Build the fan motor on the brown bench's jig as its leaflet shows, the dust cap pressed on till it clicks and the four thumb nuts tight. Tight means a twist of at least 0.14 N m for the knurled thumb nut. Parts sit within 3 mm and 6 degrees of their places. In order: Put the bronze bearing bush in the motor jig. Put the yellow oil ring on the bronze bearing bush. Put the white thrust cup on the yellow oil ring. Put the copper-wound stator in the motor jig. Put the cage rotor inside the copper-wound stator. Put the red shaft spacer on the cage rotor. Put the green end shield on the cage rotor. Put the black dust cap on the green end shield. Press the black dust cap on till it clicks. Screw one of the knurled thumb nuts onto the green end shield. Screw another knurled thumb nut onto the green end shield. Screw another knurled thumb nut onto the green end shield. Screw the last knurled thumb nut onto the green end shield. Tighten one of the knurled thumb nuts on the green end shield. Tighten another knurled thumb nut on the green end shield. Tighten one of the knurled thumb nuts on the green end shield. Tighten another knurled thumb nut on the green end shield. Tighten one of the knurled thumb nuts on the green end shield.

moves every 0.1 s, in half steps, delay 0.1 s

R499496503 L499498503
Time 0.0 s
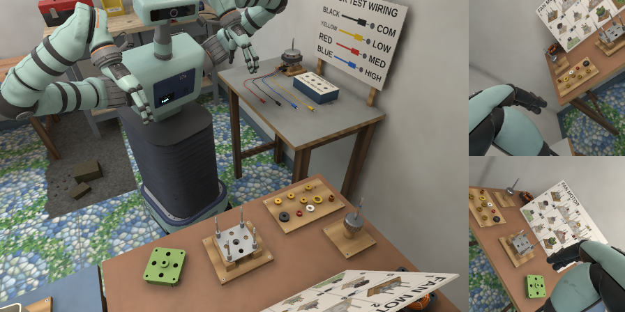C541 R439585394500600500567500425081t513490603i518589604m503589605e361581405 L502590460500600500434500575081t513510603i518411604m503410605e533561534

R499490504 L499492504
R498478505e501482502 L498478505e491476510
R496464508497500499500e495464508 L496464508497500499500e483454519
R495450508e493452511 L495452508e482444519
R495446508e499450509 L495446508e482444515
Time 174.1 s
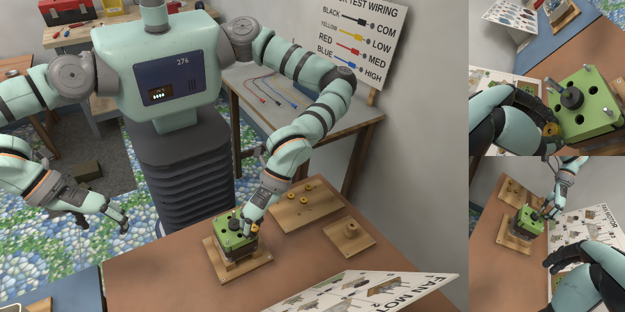C541 R432610331500600500600500492065t512501604i520578605m505579605e342573361 L505633343501600501567499575010t514471604i520449605m505449604e562588419

L501496502501608502500
L499496503501608502500
L499496503500608500500
L499496503500608500500
L499496503500582500500
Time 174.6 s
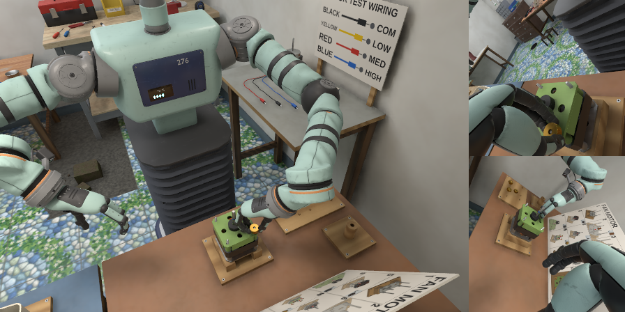C541 R432610330500600500600500492065t512501604i520578605m505579605e342573361 L505633343500600500596501471010t514471604i520449605m505449604e546588403

L499496503501540497500
hold
hold
Lt497494498i499504499m500503499
Lt497496498i499503499m500502499
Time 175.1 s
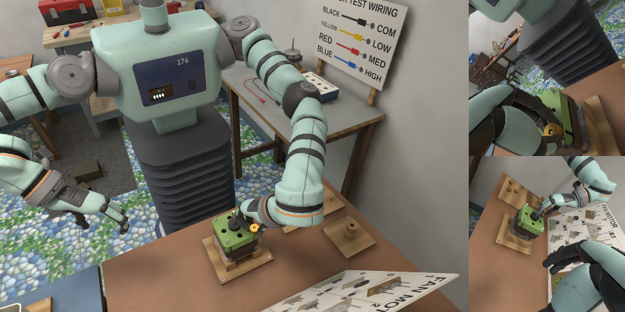C541 R432610331500600500600500492065t512501604i520578605m505579605e342573361 L505633343500600501578501438010t514472604i520449605m505449604e535585396

Lt497497499i500502500
L501496504500498500500t500499500i500501500m500501500
L501496504500496500500t501500500i500499500m500499500
L501496504500490500500t501501500m500499500
L501498504500478500500t500501500i500498500m500498500
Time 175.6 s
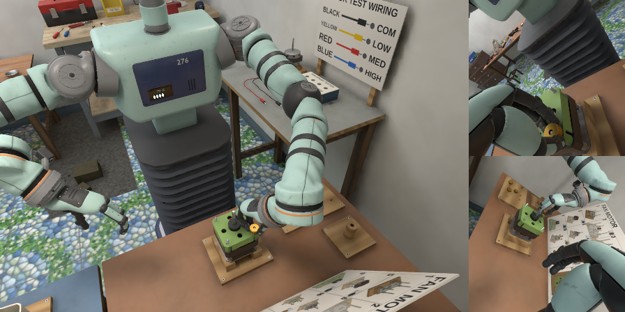C541 R432610330500600500600500492065t512501604i520578605m505579605e342573361 L505633343500600501579500439012t514473604i520448605m505449605e536585397

L501498504500444500500t500502500i500498500m500497500
L501498504500412500500t500506500i500494500m500494500
L502496506498398501500t499506500m500493500
L502496506498396501500
L501496502498396501500t499502500m500498500
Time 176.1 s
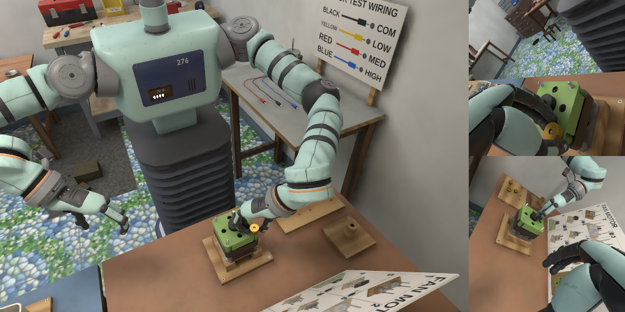C541 R432610330500600500600500492065t512501604i520578605m505579605e342573361 L505633343501600501600499496023t514478604i520443605m505443605e551589407

L501498502498396501500
L501498502499396503500
L499498503499398503500
L499498504500398500500
L499496504500396500500
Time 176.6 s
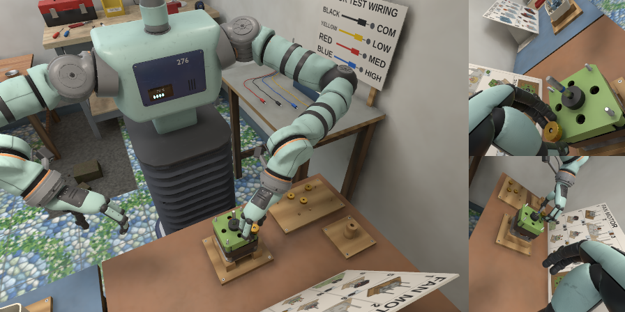C541 R432610331500600500600500492065t512501604i520578605m505579605e342573361 L505633342500600501558499581027t513480604i520442605m505441605e563586419

L501496502497396499500
L500498500497396499500
L500498500499394498500
L500496500499402498500
L500494500499440496500
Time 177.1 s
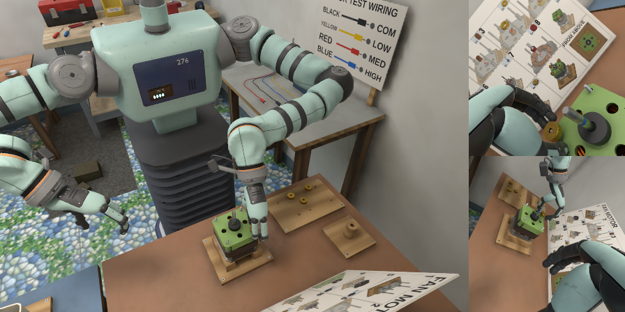C541 R432610330500600500600500492065t512501604i520578605m505579605e342573361 L505633343498600501463499593027t513480604i520442605m505441605e556584411

hold
hold
hold
L501498504t500495500i500504500m500504500
hold
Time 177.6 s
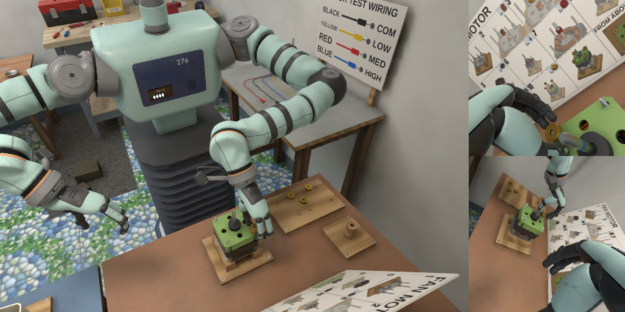C541 R432610330500600500600500492065t512501604i520578605m505579605e342573361 L505633342499600500440500580027t513480604i520442605m505441605e551582406

Lm500504500
Lt500496500i500504500m500504500
Lt500502500i500504500m500504500
Lt500502500i500504500m500504500
Li500499500m500504500
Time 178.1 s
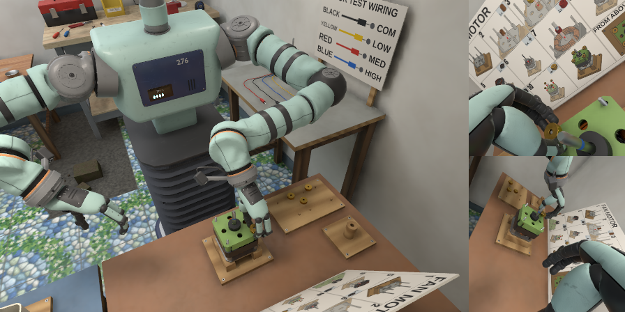C541 R432610330500600500600500492065t512501604i520578605m505579605e342573361 L505633342500600500440500580017t513476605i520447605m505446605e551582406

Lt500495499i500501499m500501499
Lt500491498i499503499m500502499
Lt500493499i499502500m500501499
L499496504500524500500t500495499
L501498504500568500500t501495499i500503499m500502499
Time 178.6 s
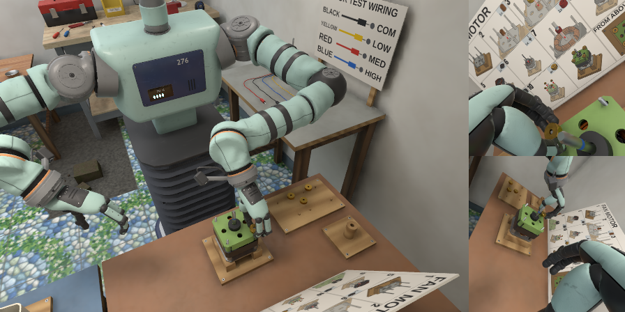C541 R432610330500600500600500492065t512501604i520578605m505579605e342573361 L505633342500600500443500582015t513475604i520447605m506447605e551582406

L501498504501596502500t500494499m500503499
L501498504501606502500t500493498i500504498m500504498e546504551
L501498504498608501500t500492498i499505498
L501498502499608503500t500492498m499505498
L501496502499608503500i499506499
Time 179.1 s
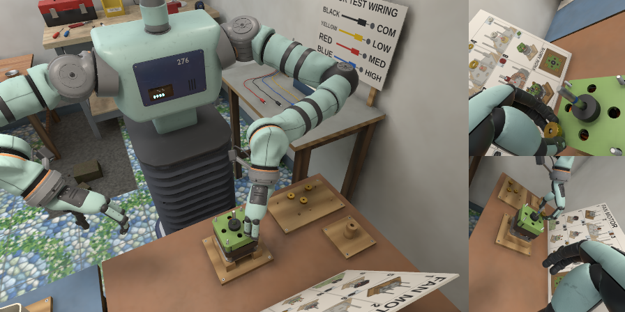C541 R432610331500600500600500492065t512501604i520578605m505579605e342573361 L505633343501600501531499595014t513474604i520447605m506447605e562584418

L501496502499606503500
L501498502501606502500
L501498502501608502500t499492498i499506498
L501496502501608502500
L499496503501608502500m501503499
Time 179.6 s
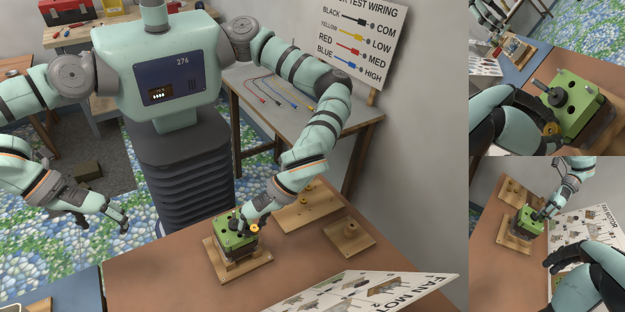C541 R432610331500600500600500492065t512501604i520578605m505579605e342573361 L505633343501600500597499523007t514470603i520450604m504450604e558587414

L499496503501608502500
L499496503502608499500t499494498
L499496503502584499500i499504499m500504499
L499496503500540500500
L499496504499510498500
